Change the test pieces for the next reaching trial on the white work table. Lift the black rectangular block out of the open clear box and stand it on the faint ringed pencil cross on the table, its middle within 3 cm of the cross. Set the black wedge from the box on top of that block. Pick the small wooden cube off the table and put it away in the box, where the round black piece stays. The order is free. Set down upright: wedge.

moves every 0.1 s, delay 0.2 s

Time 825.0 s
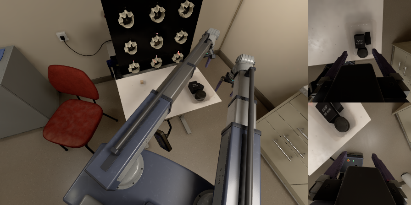C557 R607675382500600500590500456080e598612359 L582675438500600500596500527080e568612417

R499529500e500524500 L499529499e500524500
R500528500e500523500 L499528500e500523500
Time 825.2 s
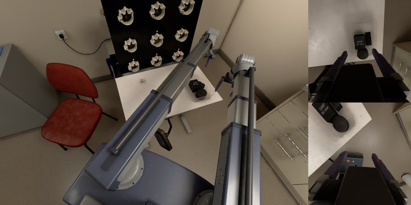C557 R607675382500600500590500456080e598612359 L582675438500600500596500527080e568612417

R500529499e500523500 L500529500e501523501
R500529499e500524500 L500529500e501524501
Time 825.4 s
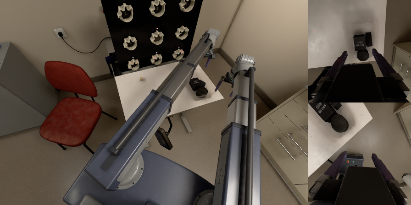C557 R607675382500600500590500456080e598612359 L582675438500600500596500527080e568612417

R500529499e500524500 L500529499e501524500
R500530500e500524500 L500529499e500524500
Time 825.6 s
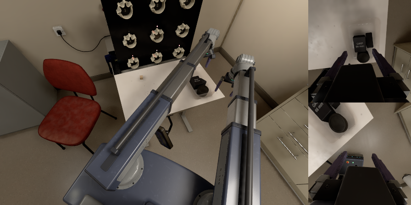C557 R607675382500600500590500456080e598612359 L582675438500600500596500527080e568612417

R499529499e500524500 L500529499e500524500
R499529499e500524500 L499529499e500524500
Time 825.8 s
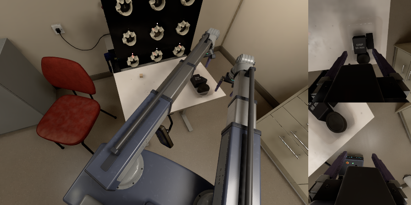C557 R607675382500600500590500456080e598612359 L582675438500600500596500527080e568612417

R499528499e500524500 L499528499e500524500
R500524500e500524500 L499524500e500524500
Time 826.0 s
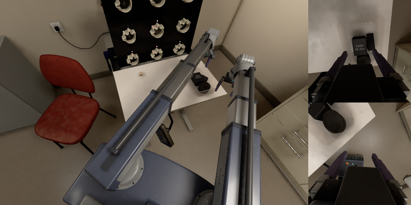C557 R607675382500600500590500456080e598612359 L582675438500600500596500527080e568612417

R500518500e500519500 L500518500e501519501
R500509500 L500509500
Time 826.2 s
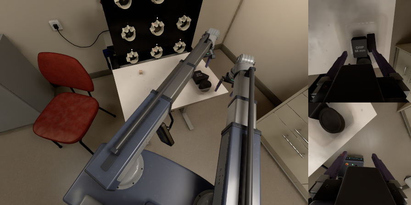C557 R607675382500600500590500456080e598612359 L582675438500600500596500527080e568612417

hold
hold
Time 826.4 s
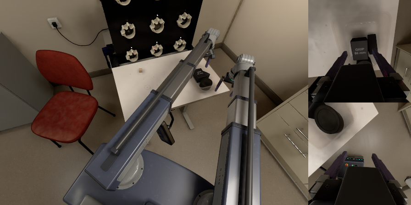C557 R607675382500600500590500456080e598612359 L582675438500600500596500527080e568612417

R499499499 L499499499
R500505499e500506499 L499505499e500506500
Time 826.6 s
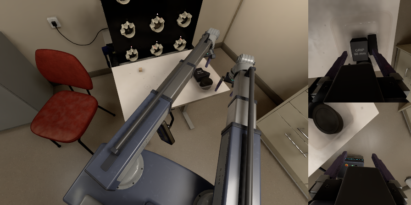C557 R607675382500600500590500456080e598612359 L582675438500600500596500527080e568612417

R500513499e500514500 L500513499e500514500
R500521499e500521500 L500521500e501521500
